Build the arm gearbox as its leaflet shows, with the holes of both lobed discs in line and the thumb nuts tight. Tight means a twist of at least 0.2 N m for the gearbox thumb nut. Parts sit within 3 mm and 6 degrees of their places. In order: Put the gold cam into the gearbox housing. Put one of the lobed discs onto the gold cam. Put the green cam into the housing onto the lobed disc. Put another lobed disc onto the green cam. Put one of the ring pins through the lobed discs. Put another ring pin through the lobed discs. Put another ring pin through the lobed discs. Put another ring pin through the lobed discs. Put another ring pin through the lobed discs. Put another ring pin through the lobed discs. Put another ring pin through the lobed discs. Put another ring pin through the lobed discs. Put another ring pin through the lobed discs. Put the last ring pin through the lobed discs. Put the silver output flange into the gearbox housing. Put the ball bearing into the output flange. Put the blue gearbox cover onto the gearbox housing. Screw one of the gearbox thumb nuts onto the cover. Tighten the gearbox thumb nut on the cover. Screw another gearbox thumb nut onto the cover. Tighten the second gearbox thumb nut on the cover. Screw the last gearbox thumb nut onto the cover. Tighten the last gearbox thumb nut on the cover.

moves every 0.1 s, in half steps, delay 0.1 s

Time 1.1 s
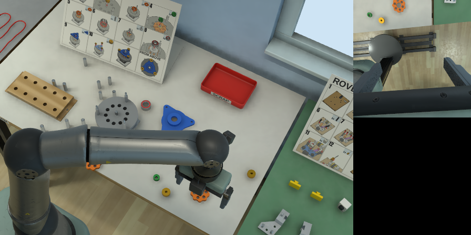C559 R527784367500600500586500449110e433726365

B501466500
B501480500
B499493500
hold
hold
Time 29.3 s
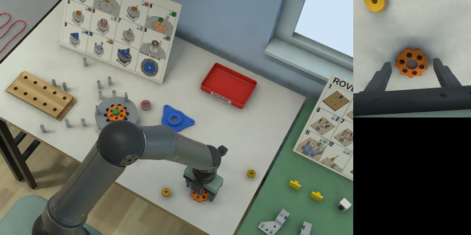C559 R531868404500600500583500445074e477740378

hold
hold
hold
hold
R500500500500500500460
R500500500500500500460
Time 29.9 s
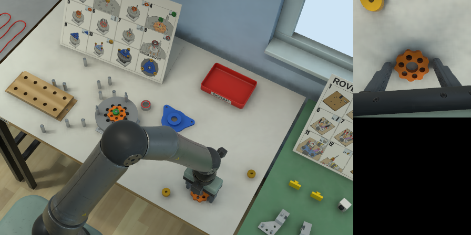C559 R531870404500600500583500445074e479741379

R500500500500500500460
R500500500500500500490
R500496500500500500490
R499482502500500500490
R498462504
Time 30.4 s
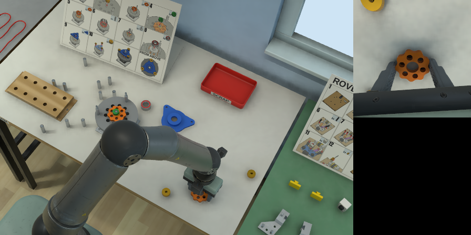C559 R531869404500600500583500445058e479741379

R486438513498498499500
R470422527500494500500
R451424542500490500500
R441434553500488500500
R432444561499488502500
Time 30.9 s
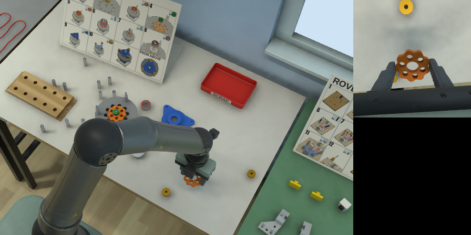C559 R522851411501600500586500449058e466733376

R427454566499488502500
R424464568500486500500
R423468570500484500500
R423472570500486500500
R423472570501486503500
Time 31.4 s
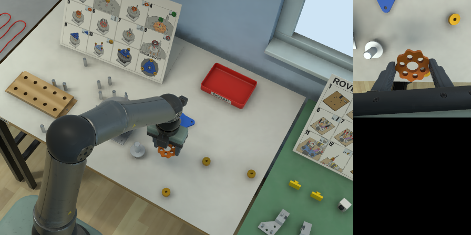C559 R502839429501600500592499461058e452729375

R421474569501486503500
R423474570500486500500
R422476572500486500500
R420484571500486500500
R421496574502486501500
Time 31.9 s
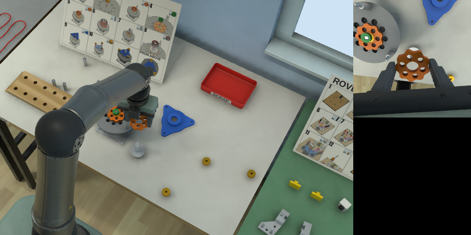C559 R480833449500600500596499474058e447728377

R423510570502488501500
R436534557500490500500
R453556543500492500500
R474556525
R491542509
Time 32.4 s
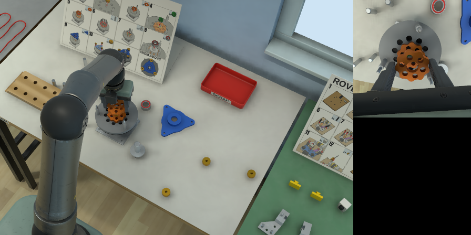C559 R462841464500600499599500483058e447732389

R498522499
hold
hold
hold
R500502500510500498500
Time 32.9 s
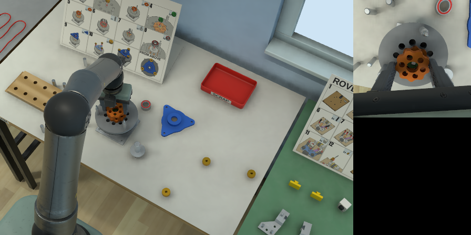C559 R462845464500600500599500483058e448733392

R501506498517500498500
R499506497513500498500
R500508500
R501504503
R501502503
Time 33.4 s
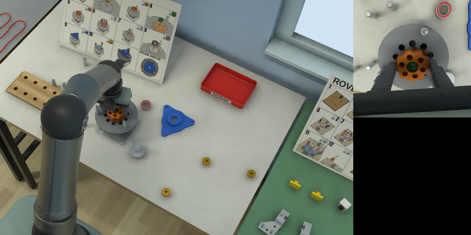C559 R462846464502600509599500483058e447732389

R500504504
R500504504
hold
R501502503497500501500
R502504501490500502500
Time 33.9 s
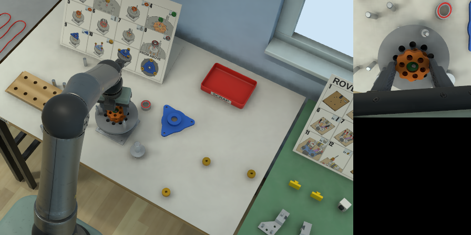C559 R462847465502600508599500483058e447733390

R501506498487500502500
R501508498492500503500
R501508498495500502500
R500506500
hold
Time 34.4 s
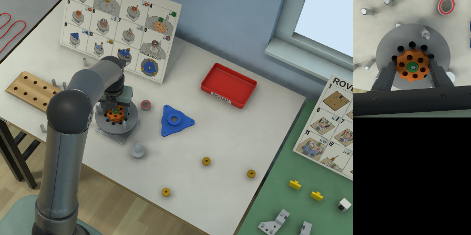C559 R462848464500600500599500483058e449734394

hold
R498504499500500500512
hold
R500502500
hold
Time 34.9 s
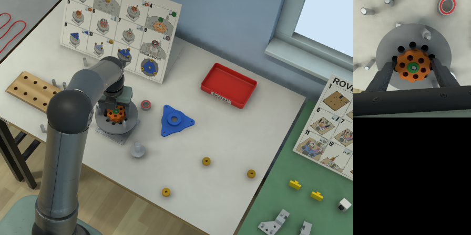C559 R462849464500600500599500483070e449735394

R500496500
R500484500
R499468502
R498450512
R497440528
R495444552
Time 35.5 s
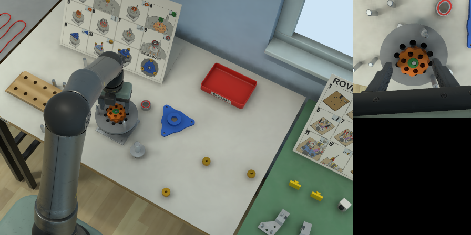C559 R462842466500600500599500483070e448733392

R492458575
R492482588
R491508586500502500500
R492544571e520544565
R494570551
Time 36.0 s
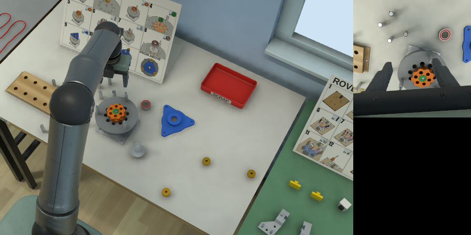C559 R460834485500600500598500482070e449739403

R498580530
R499574515
R500556504
R500536500
R500516500
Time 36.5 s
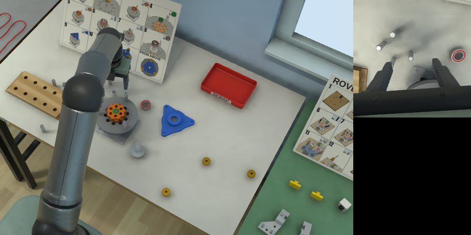C559 R459853493500600499598500482070e453749415

hold
R500500500
hold
R500500500500500500460
R500500500500500500460
R500500500500500500467
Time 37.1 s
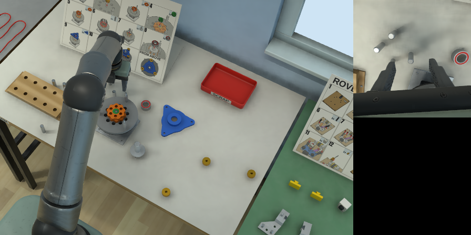C559 R459855493500600500598500482044e453749416

hold
R498502499
R496512498
R496522498
R498526499
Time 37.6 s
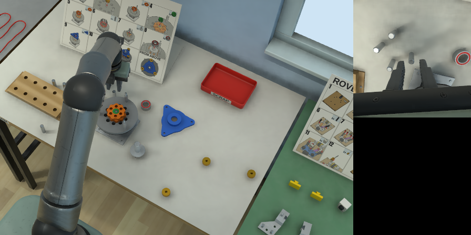C559 R458856493500600500598500482026e453750416

R498524499
R498522499
R500520500
hold
R500502500
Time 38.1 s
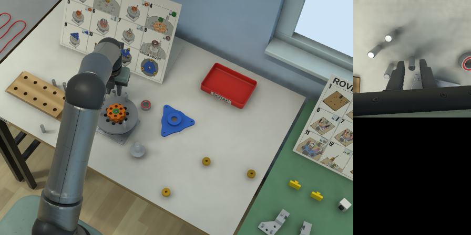C559 R458863493500600500598500482026e453752418

hold
hold
hold
R500500500500500500474
hold
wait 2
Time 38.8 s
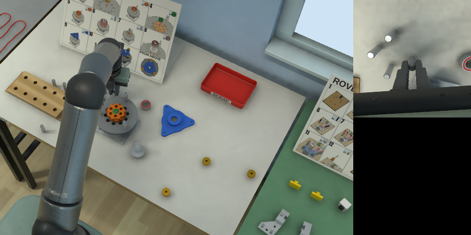C559 R458862493500600500598500482011e453752419

hold
R500490500
R500474500
R501452494
R502432488500498500500
R506420476500496500500
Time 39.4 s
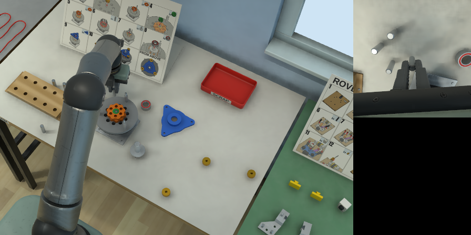C559 R458857492500600500598500482011e453750416

R509418462500494500500
R512422447500494500500
R513428437498494499500
R515436429498492499500
R516444422499492502500
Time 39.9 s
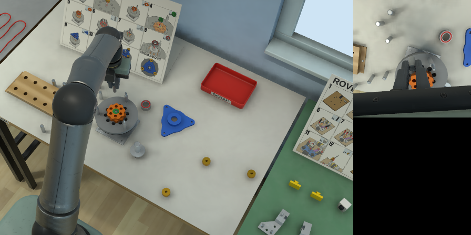C559 R461835481500600500599500487011e450737399

R517462416499494502500
R519482413498494499500
R515514429498494499500
R510546455
R506556480
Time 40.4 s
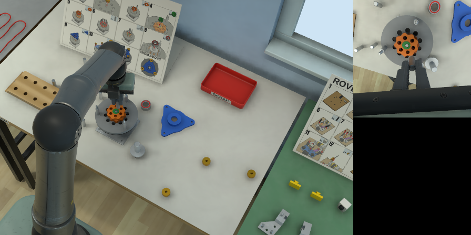C559 R465828459500600501600500494011e445729381

R502544492
R501524498500498500500
R500510500
hold
hold
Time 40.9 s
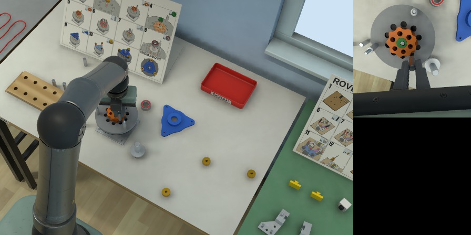C559 R466838456500600500600500495011e447730383

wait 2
R499506502
R499512502
R500514500
R501514498
R500520500
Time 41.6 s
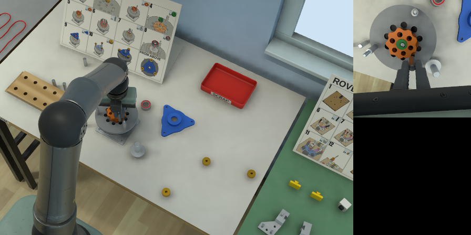C559 R466840456500600500600500495011e447730384

R500524500
R500524500
R500520500
R500512500
hold
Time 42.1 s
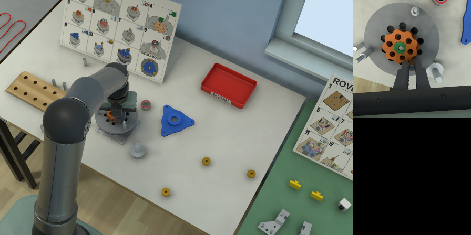C559 R466846456500600500600500495011e449732387

hold
R500504500500500500510
R500504500500500500508
hold
hold
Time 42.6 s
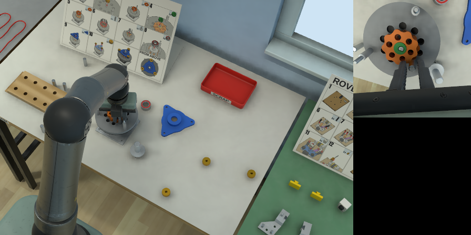C559 R466846456500600500600500495019e449732387

R500492500
R500478500
R493464501500494500500
R479452505500484500500
R456450511500468500500
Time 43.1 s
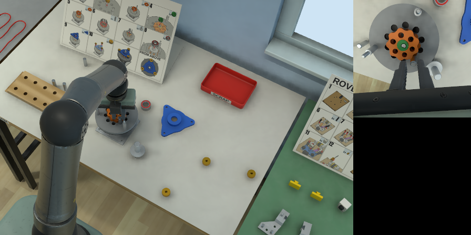C559 R465841456500600500600500499019e448731385

R432458518500450500500
R414474522500438500500
R406492525500432500500
R414520522500430500500
R430554517500430500500
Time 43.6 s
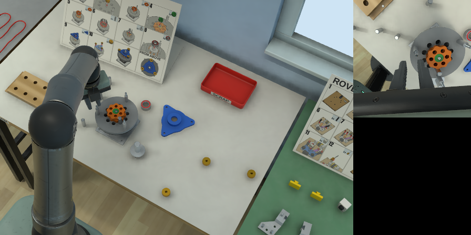C559 R444834462500600500587499550019e442729383

R453576512499436502500
R474580507499448502500
R487568502500464500500
R495548502501480498500
R500528500502490501500
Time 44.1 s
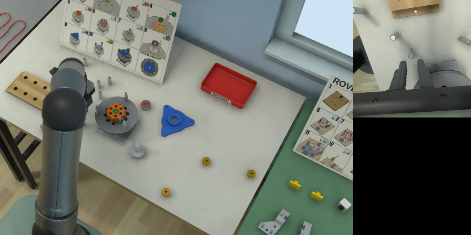C559 R434852464500600499553500585019e446735395

hold
R501502498500500500500
hold
hold
R500508500500514500507
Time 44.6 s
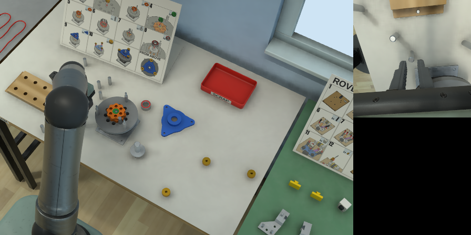C559 R434855464500600500550500586019e447736398

R497518501500526500500
R496524500500524500500
R498524499500516500500
R500524500500508500500
R500522500
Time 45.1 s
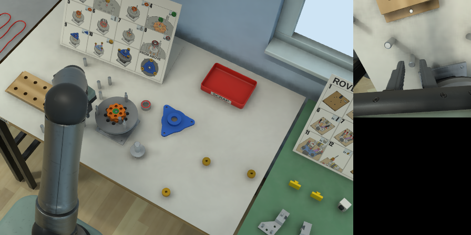C559 R434860464500600500564500577026e446737401

R500514500
hold
hold
hold
R500500500500500500474
hold
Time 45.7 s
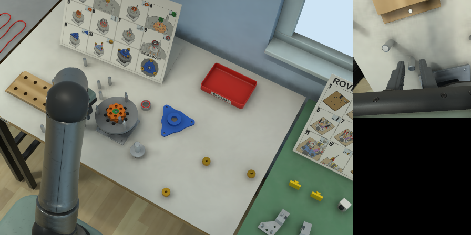C559 R434863464500600500565500576026e446738403

hold
hold
R500490500
R500470500
R503446499500502500500
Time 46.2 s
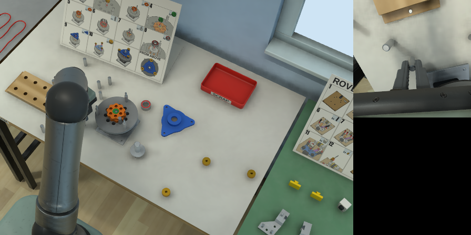C559 R434861464500600500565500576011e446738402

R507420499500504500500
R514404498500506500500
R525398500500508500500
R534400500500508500500
R544402498498508499500
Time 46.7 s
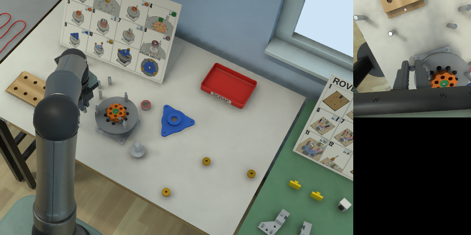C559 R438837464500600500569500573011e443731388

R557424498498508499500
R566462499499508502500
R557510498499506502500
R534558500500506500500
R513574500
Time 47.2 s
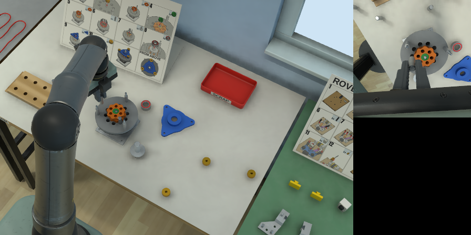C559 R453827463499600500573501568011e444729382

R503558499
R500532500
R500512500
hold
hold
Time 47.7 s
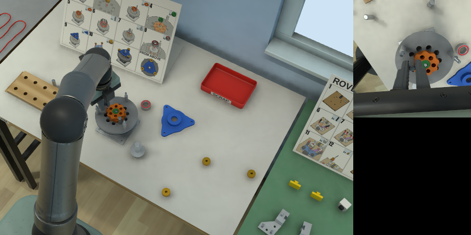C559 R454838463500600500574500567011e447731387

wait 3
R497500501
hold
R500500500
hold
hold
R500506500
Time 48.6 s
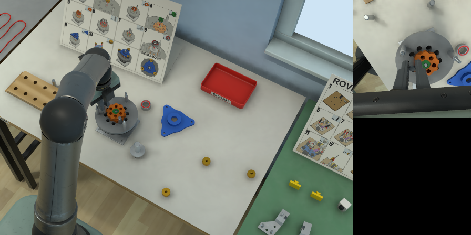C559 R454838463500600500574500567011e447731387

R500512500
R500514500
R500516500
R500520500
R500524500
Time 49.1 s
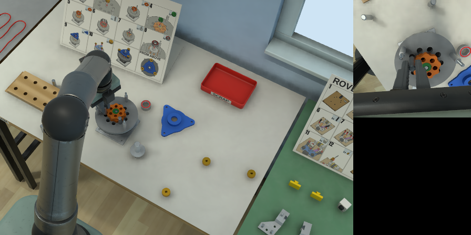C559 R454842463500600500574500567011e448732388

R500524500
R500520500
R500512500
hold
hold
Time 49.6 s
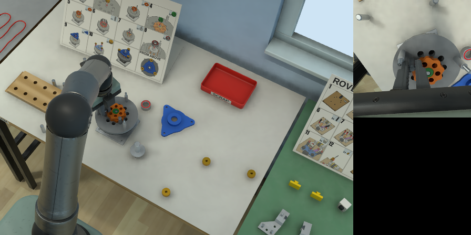C559 R453846463500600500574500567011e449733391

R500504500500500500510
R500504500500500500507
hold
hold
R500492500
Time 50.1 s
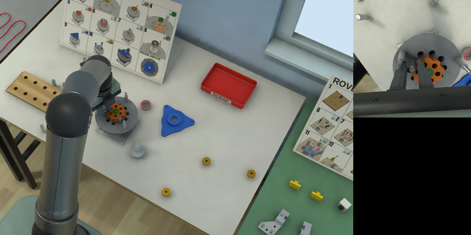C559 R453846463500600500574500567018e449733391

R500478500
R499460506500506500500
R497444514500514500500
R489456537500524500500
R483486568500534500500
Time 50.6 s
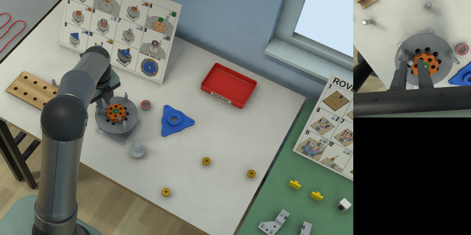C559 R453837466500600500579500561018e447732388

R480522586500542500500
R479544588500544500500
R482556577500542500500e509550582
R485566562500536500500e506548571
R489560542503528499500e502538553
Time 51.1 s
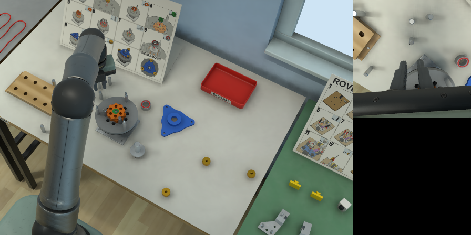C559 R448846487500600499596500527018e449741407

R492546523503516499500e498524533
R498528508
R501512503500502500500
hold
R500500500
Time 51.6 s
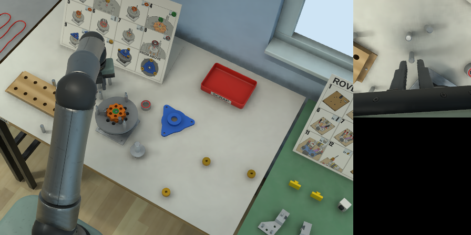C559 R446854492500600500599500516018e449748415

hold
R500506500500500500508
R498518499
R498526499
R498524499
R500522500
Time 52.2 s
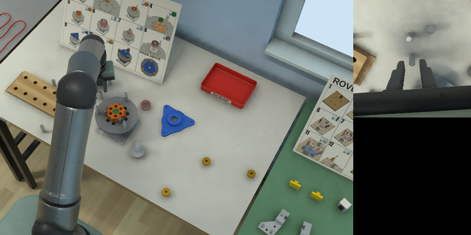C559 R446858492500600500599500516026e449749417

R500522500
R500516500
hold
hold
hold
R500500500500500500474
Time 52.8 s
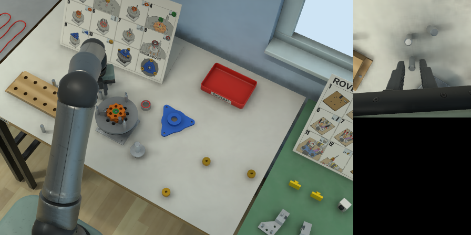C559 R446862492500600500599500516026e449751418

hold
hold
hold
R500492500
R500478500
R500456496
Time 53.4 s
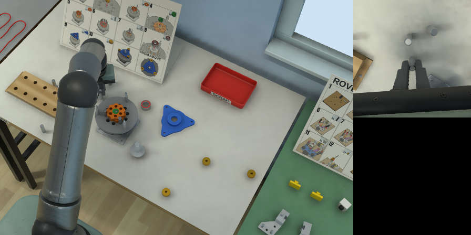C559 R446862492500600500599500516011e449750418

R504434488500502500500
R509422473500504500500
R515422458500506500500
R522428446
R525436434499504502500
